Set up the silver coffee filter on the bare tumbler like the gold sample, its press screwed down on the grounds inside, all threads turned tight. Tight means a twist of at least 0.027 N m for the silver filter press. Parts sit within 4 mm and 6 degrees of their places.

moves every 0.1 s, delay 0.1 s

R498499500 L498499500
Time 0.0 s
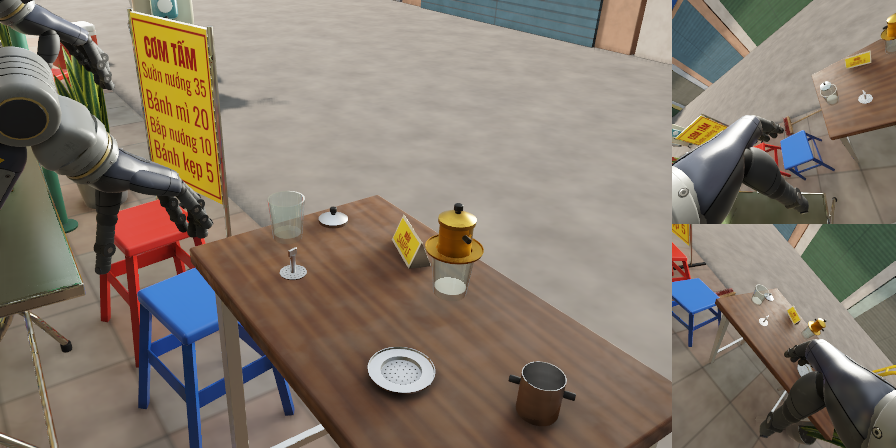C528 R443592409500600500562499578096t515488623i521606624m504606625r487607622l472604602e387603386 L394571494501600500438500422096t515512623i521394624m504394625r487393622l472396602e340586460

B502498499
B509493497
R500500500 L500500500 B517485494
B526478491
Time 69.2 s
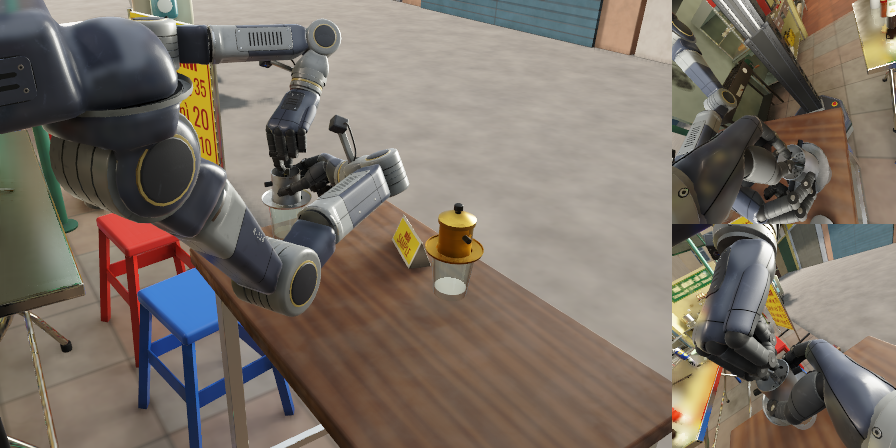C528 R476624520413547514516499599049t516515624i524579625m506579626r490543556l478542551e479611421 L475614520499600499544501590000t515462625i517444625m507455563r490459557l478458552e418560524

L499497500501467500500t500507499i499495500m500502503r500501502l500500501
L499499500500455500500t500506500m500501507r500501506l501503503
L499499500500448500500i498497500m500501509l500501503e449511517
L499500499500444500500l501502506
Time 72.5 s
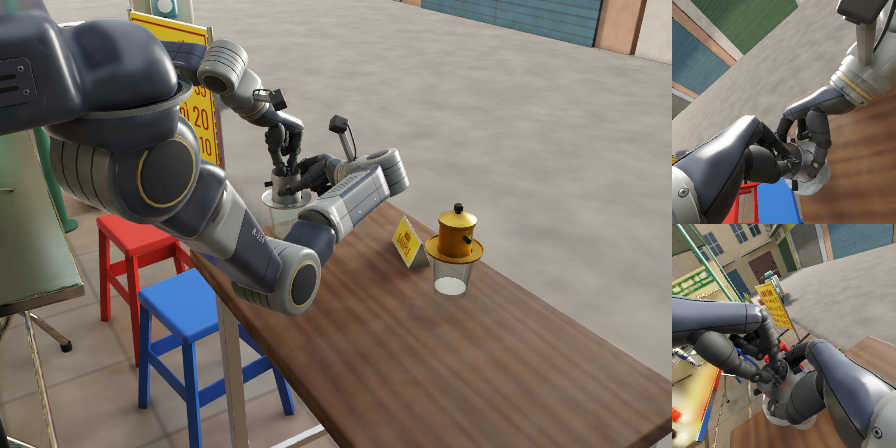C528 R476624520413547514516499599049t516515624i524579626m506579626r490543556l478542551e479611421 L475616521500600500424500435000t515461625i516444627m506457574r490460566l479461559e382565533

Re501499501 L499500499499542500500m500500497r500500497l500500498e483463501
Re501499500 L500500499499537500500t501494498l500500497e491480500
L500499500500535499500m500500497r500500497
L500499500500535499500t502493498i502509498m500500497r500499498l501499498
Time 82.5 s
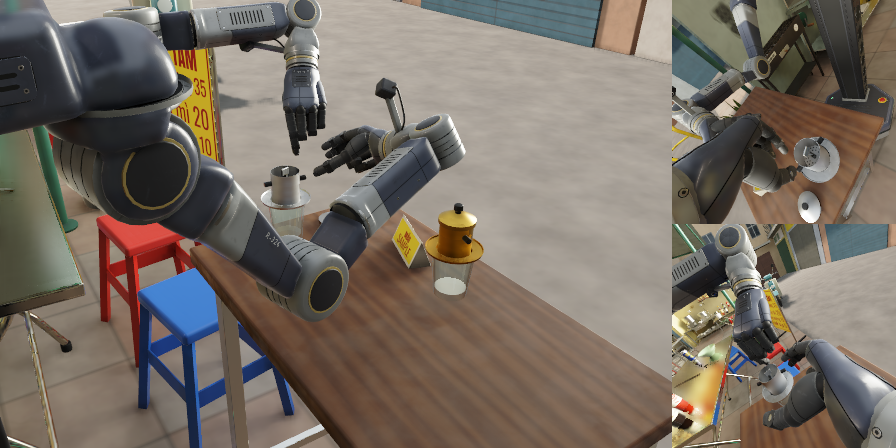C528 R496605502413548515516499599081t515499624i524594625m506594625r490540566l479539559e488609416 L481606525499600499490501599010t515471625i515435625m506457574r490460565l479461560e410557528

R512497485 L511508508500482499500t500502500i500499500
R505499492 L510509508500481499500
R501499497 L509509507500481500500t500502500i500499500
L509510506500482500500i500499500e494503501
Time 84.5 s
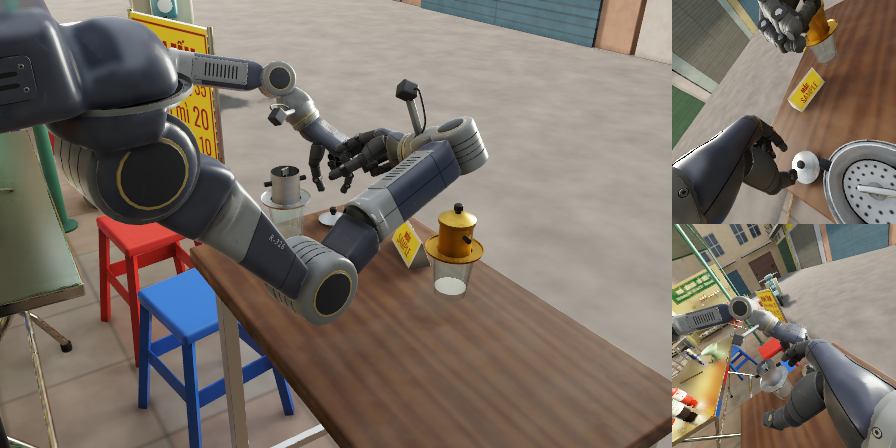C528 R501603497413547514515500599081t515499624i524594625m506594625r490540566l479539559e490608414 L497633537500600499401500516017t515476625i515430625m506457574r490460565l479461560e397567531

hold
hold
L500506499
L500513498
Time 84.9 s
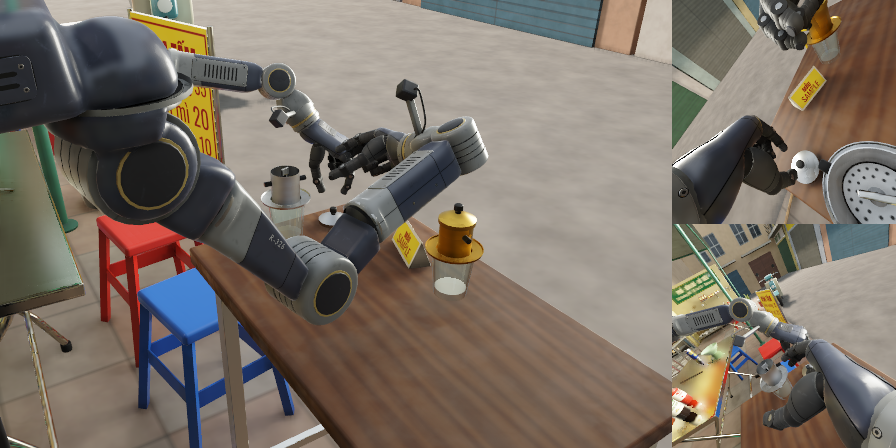C528 R501603497413547514515500599081t515499624i524594625m506594625r490540566l479539559e490608414 L497634537500600499401500515017t515476625i515430625m506457574r490460565l479461560e397567531

L500519498
L500521499
L499517499e506508497
L499512499e503506497
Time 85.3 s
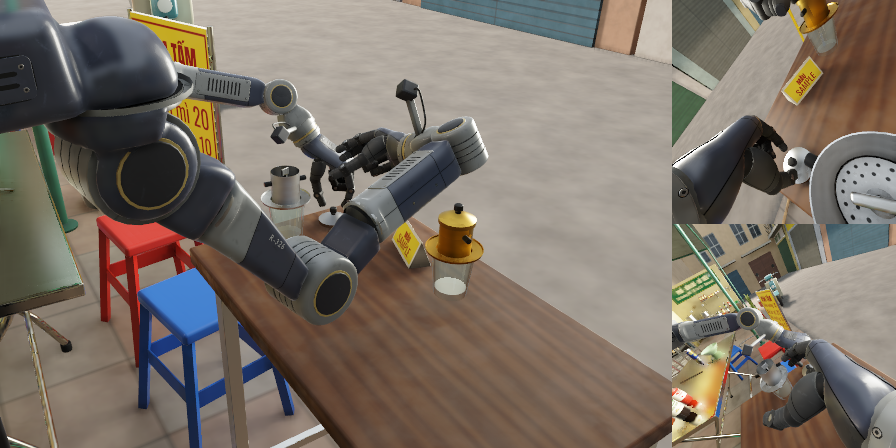C528 R501603497413547514515500599081t515499624i524594625m506594625r490540566l479539559e490608414 L498643537500600499401500515017t515476625i515430625m506457574r490460565l479461560e398572530

L499505499e502504498
hold
hold
Lt500494500i500504500
Li500505500
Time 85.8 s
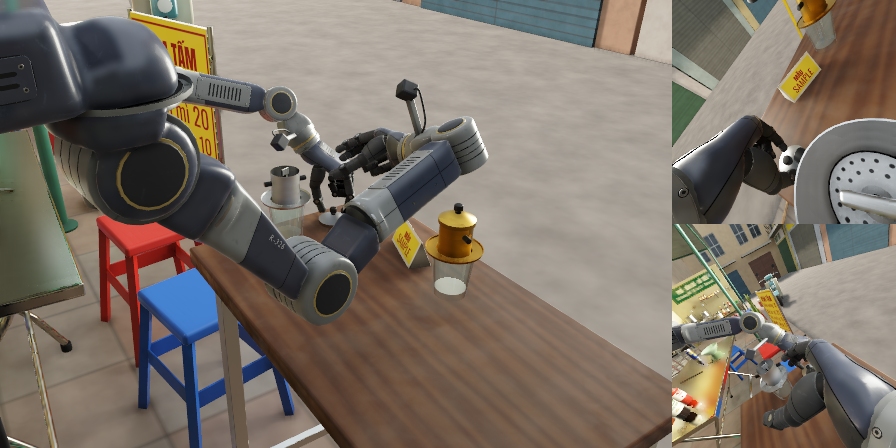C528 R501603497413547514515500599081t515499624i524594625m506594625r490540566l479539559e490608414 L497645537500600499401500515017t515476625i515430625m506457574r490460565l479461560e398573529

Lt500494500i500505500
Lt500495500i500506500
L499500499t500495500i500505500
Lt500495500i500506500
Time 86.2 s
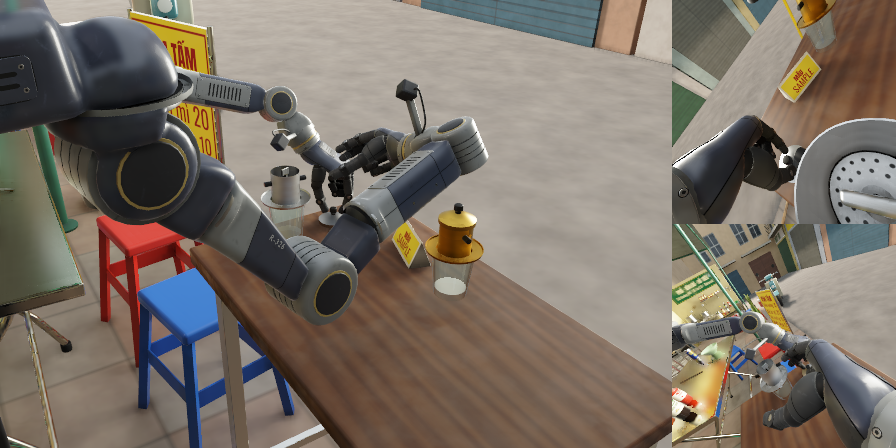C528 R501603497413547514515500599081t515499624i524594625m506594625r490540566l479539559e490608414 L497645537500600499401500515008t515469625i515436626m506457574r490460565l479461560e398573529

Lt500495500i501506500
Lt500498499i500503499
Lt501493498i501506498m500500499l500500499
Lt501489496i501510496m500500497r500500497l501500497
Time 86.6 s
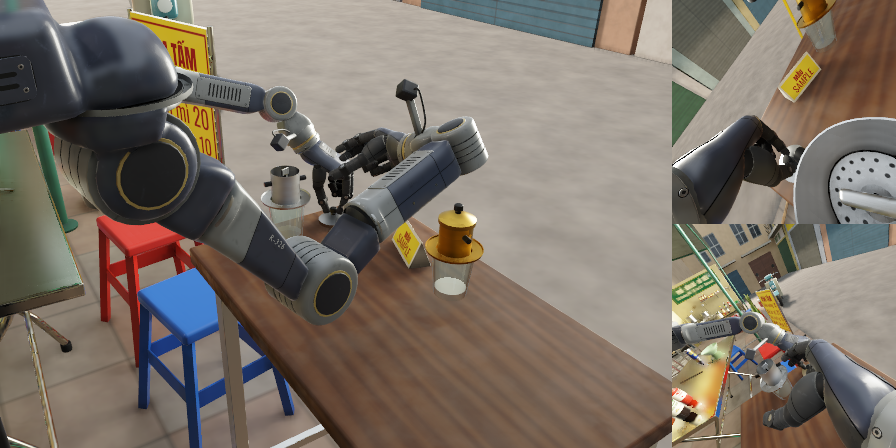C528 R501603497413547514515500599081t515499624i524594625m506594625r490540566l479539559e490608414 L497645537500600499401500515003t515466625i515440626m506457574r490460565l479461560e398574529

Lt501487496i502511496
Lt501487496i502512496m500500497r500500497
Lm500500497r500500497l501500498
Lm500500497l501500498
Lm500500497r500500497l500500498
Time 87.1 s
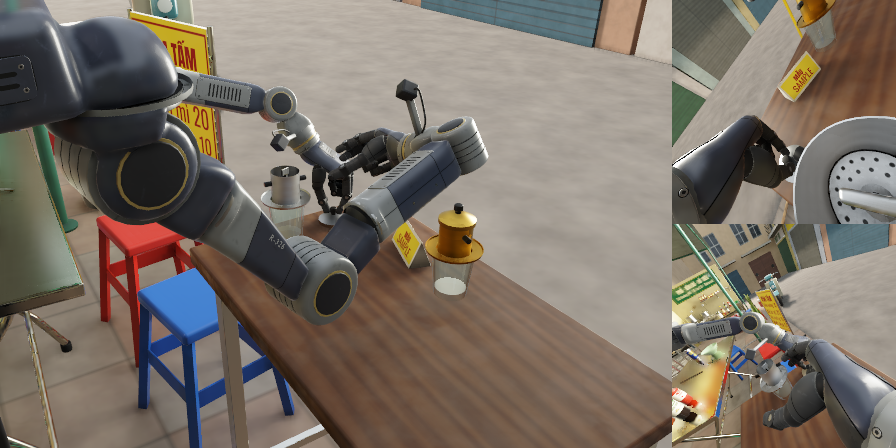C528 R501603497413547514515500599081t515499624i524594625m506594625r490540566l479539559e490608414 L497645537500600499401500515001t515465624i516441625m506456570r490460562l479461556e398574529

L500498499m500500497r500500497l500500498
L499493499
L499488500m500500497r500499498l500499498
L499481500501499500500
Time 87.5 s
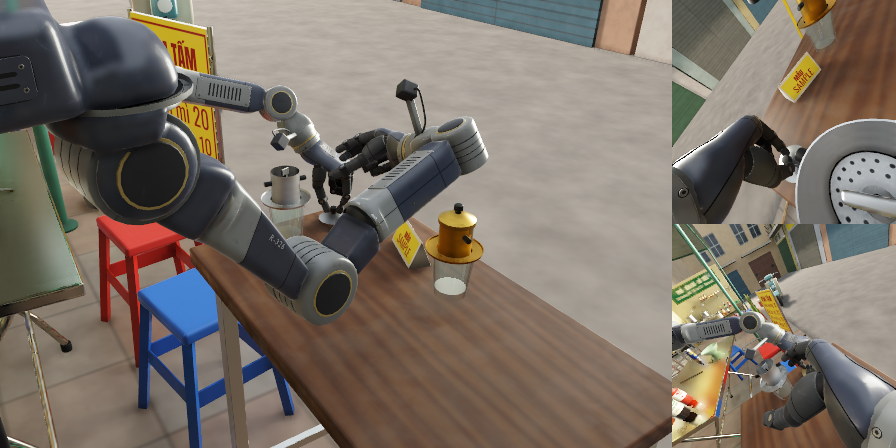C528 R501603497413547514515500599081t515499624i524594625m506594625r490540566l479539559e490608414 L497644537500600499401500515001t515465624i516441625m506456567r491461559l479461554e398573529

L498473499500498500500m500500497
L497462498500497500500m500499498r499499499l500499499e494476506
L496452497500496500500e494467507
L493447493500496500500e490465506
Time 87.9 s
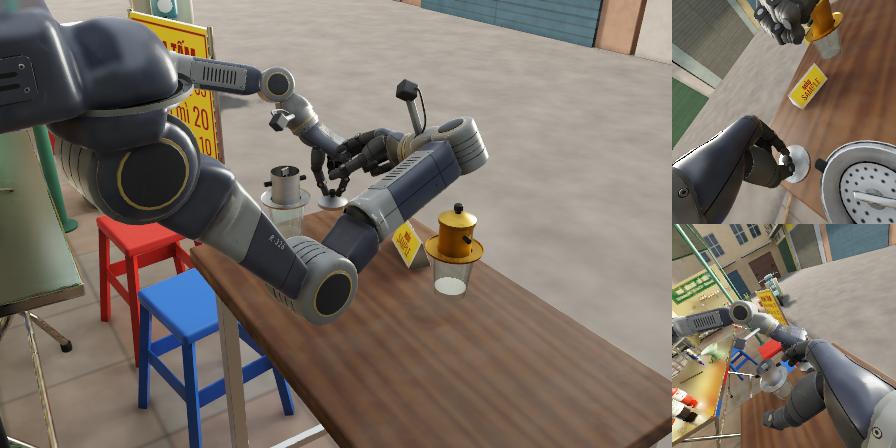C528 R501603497413547514515500599081t515499624i524594625m506594625r490540566l479539559e490609414 L497633537500600500401500512002t515465624i516441625m506456564r491460557l479460552e396566531

L491445490500496500500t502488496m500500499r500499499l500499499e488467504
L486446488500496500500e485465502
L481450486500496500500e481465500
L474458481499496500500r500498499e476471499
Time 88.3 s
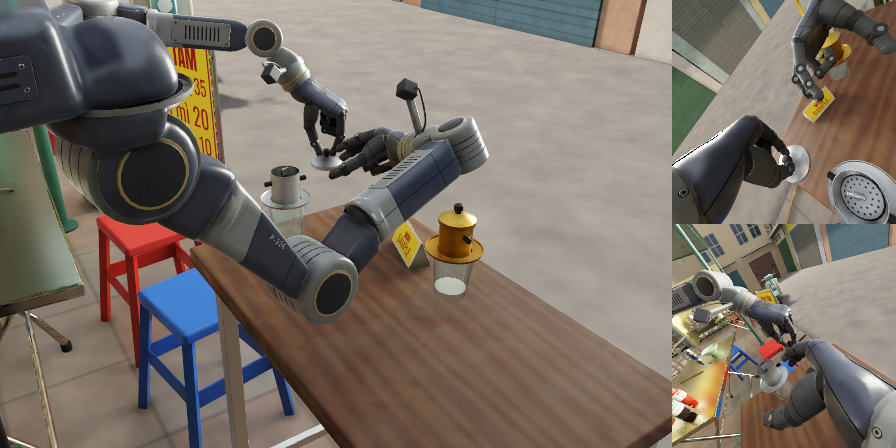C528 R501603497413547514515500599081t515499624i524594625m506594625r490540566l479539559e490608414 L493609534501600500400501506002t515465624i516440625m507455563r490459556l478458551e389550533

L470466477499496500500
L467485475500496501500e471493499
L468504475500497501500e475503499
L480512484499498500500
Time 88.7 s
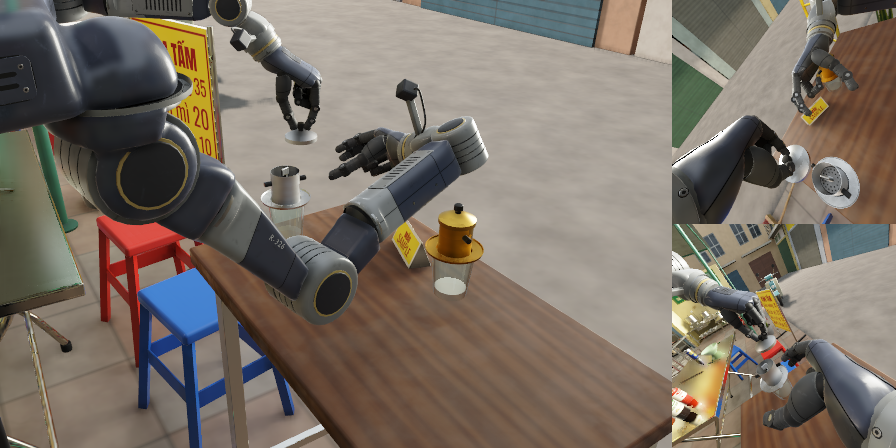C528 R501603497413547514515500599081t515499624i524594625m506594625r490540566l479539559e490608414 L480596525500600500400500500002t515465624i516440625m507455563r490457556l478458551e377540533

L491513493
L498508497
L499503498
hold
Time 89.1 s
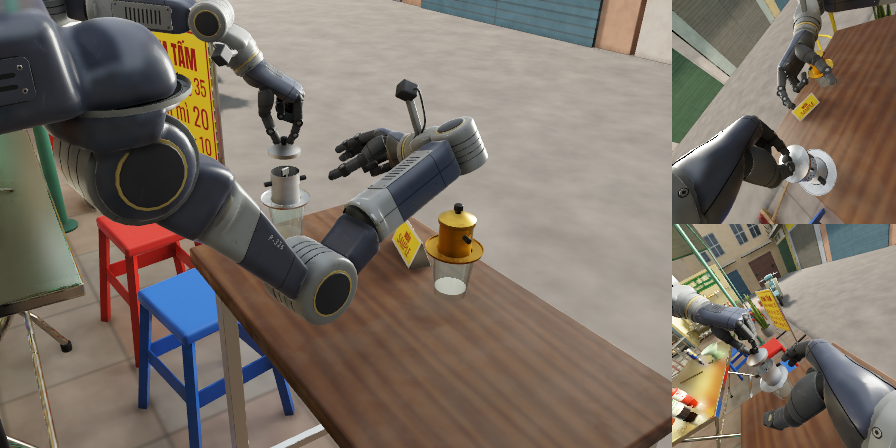C528 R501603497413547514515500599081t515499624i524594625m506594625r490540566l479539559e490609414 L475601521500600499400500498002t515465624i516440625m507455563r490457556l478458551e372542533

L499499499
hold
hold
hold
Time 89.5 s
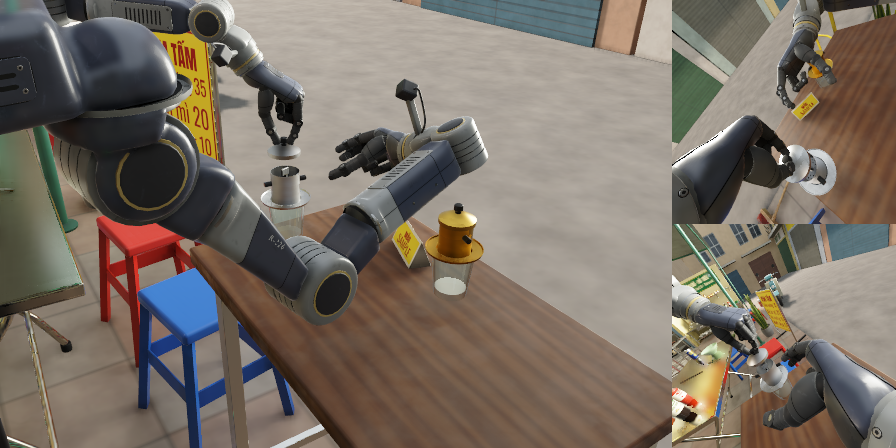C528 R501603497413547514515500599081t515499624i524594625m506594625r490540566l479539559e490609414 L475601521500600499400500498002t515465624i516440625m507455563r490457556l478458551e371542533

hold
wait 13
L500505499
L500511499501499499500
L499515499
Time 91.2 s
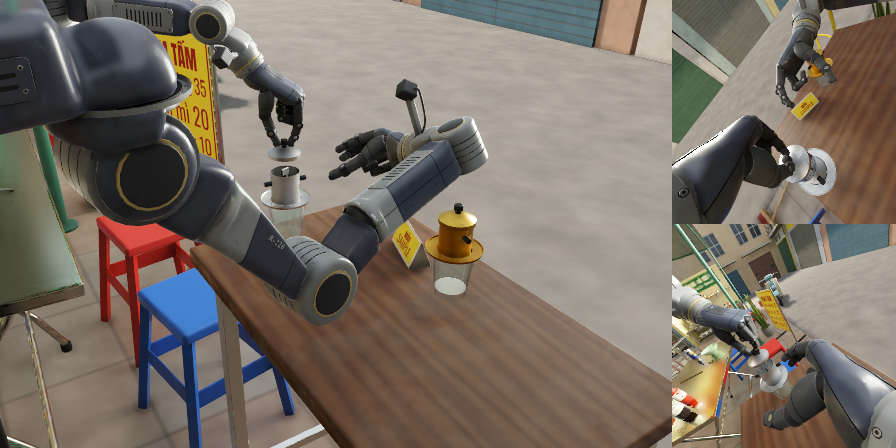C528 R501603497413547514515500599081t515499624i524594625m506594625r490540566l479539559e490609414 L475603521500600499400500498002t515465624i516440625m507455563r490457556l478458551e372542533

L499516499500500499500
L499514499
L499510499500500499500e500505501
L499508498e503501500
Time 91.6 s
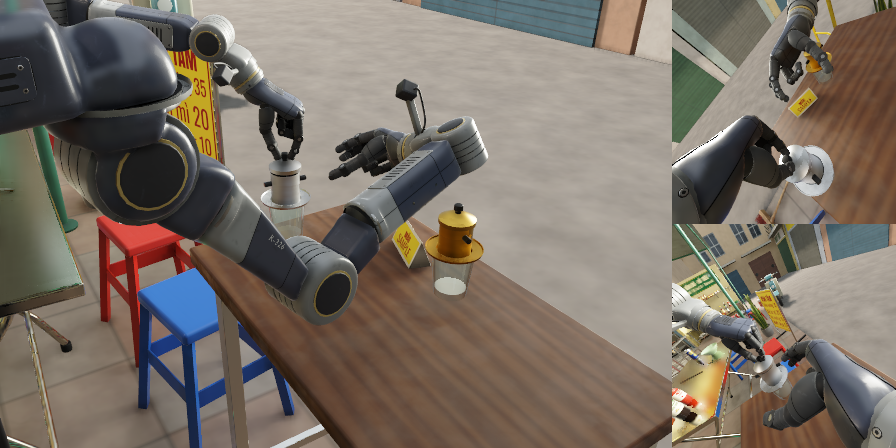C528 R501603497413547514515500599081t515499624i524594625m506594625r490540566l479539559e490609414 L475609521502600499400502498002t515465624i516440625m507455563r490457556l478458551e371546533

L500506498t500491497i501509497e504501500
L500503498t500497499i500503499e503502500
L499499499t500501500i500499500e502501500
Lt500502500i500498500e502502500
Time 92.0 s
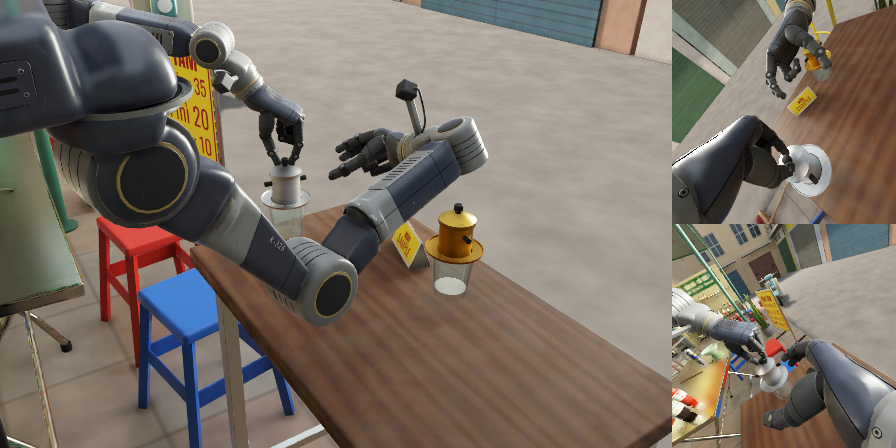C528 R501603497413547514515500599081t515499624i524594625m506594625r490540566l479539559e491609414 L475611521502600500400502497003t515465624i516440625m507455563r490457556l478458551e372546533

Lt501503500i500497500
Lt500504500i499496500
Lt500509500i499491500m500501505r500502504l500502504
Li500493500l500501503
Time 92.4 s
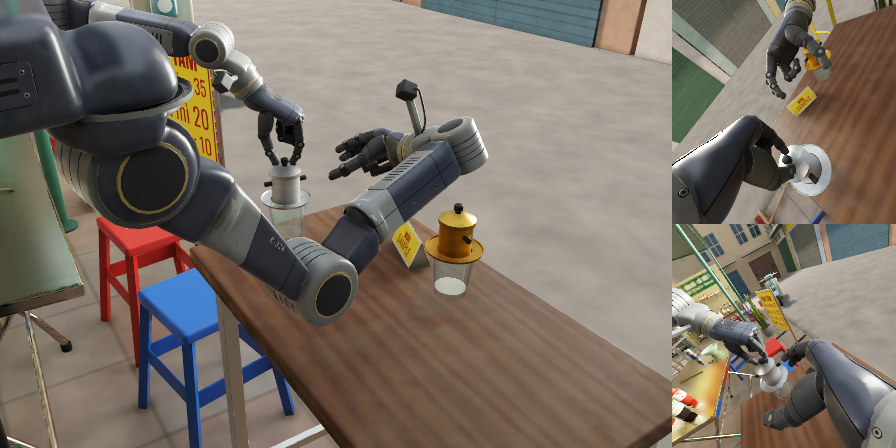C528 R501603497413547514515500599081t515499624i524594625m506594625r490540566l479539559e491609414 L475611521502600499400502497008t515469624i515436626m507455563r490457556l478458551e371547533

Li500496500m500501508r500502507l501502506
Lr500500504l500500503
L500498499m500500503r500500503l500500503
L500493499m500500502r500500502l500500502
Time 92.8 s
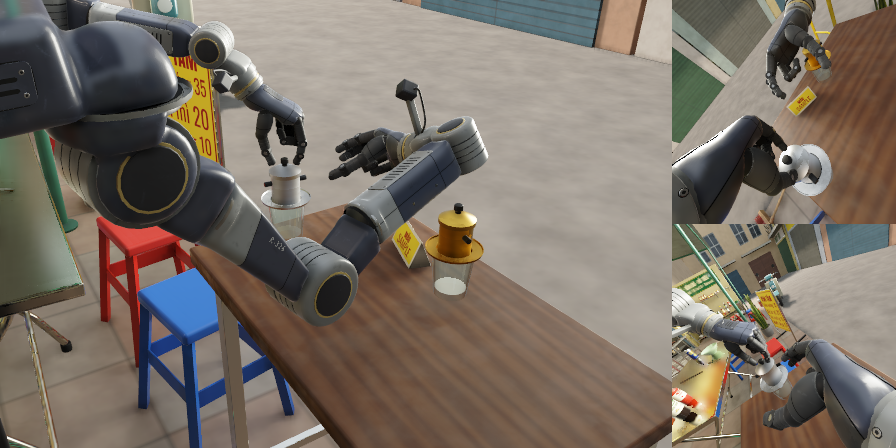C528 R501603497413547514515500599081t515499624i524594625m506594625r490540566l479539559e491609414 L475611521502600499400502497017t515476624i515430626m507457571r490459562l478460557e371546533

L500487498m500500502r500500502
L498479497r500500502
L493473496m500500502r500500502l501500501
L477473494
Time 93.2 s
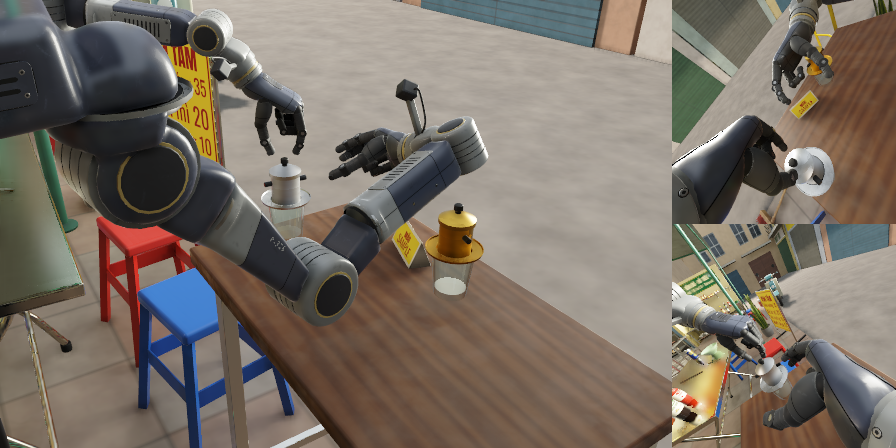C528 R501603497413547514515500599081t515499624i524594625m506594625r490540566l479539559e491609414 L474604520502600500400502497018t515476624i515430626m507457573r490459565l478460558e371544533

L460476492r500501501e461500492
L455482491l500501501e457505489
L459489491
L470495494
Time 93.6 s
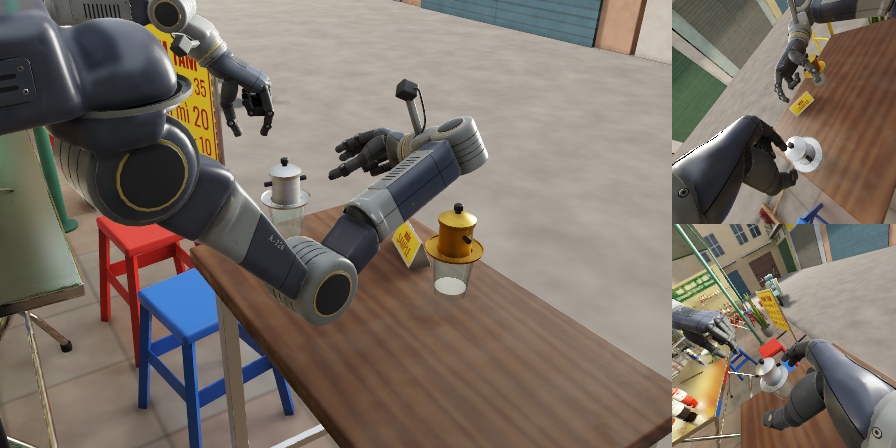C528 R500603497413547514515500599081t515499624i524594625m506594625r490540566l479539559e490609414 L458595517503600500400503497017t515476624i515430626m507457574r490460566l479461559e356543529

L482497496
L493499497
L498499498
hold
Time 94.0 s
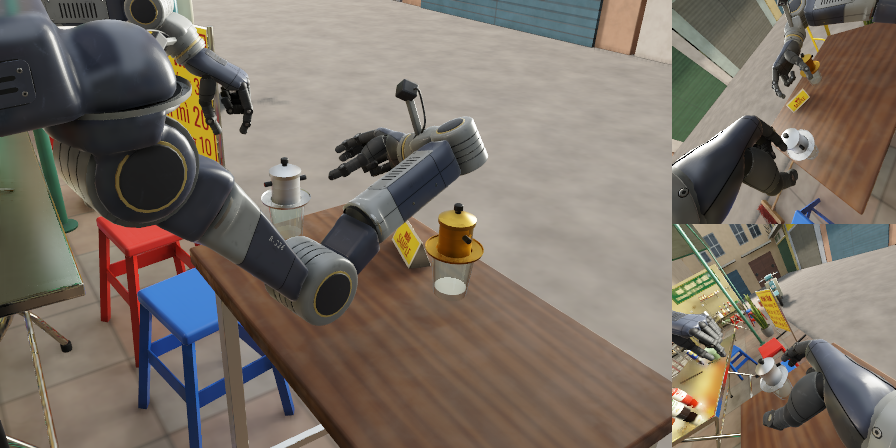C528 R501603497413547514515500599081t515499624i524594625m506594625r490540566l479539559e491609414 L452594516502600500400502497017t515476624i515430626m507457574r490460566l479461560e347544525

hold
hold
hold
hold
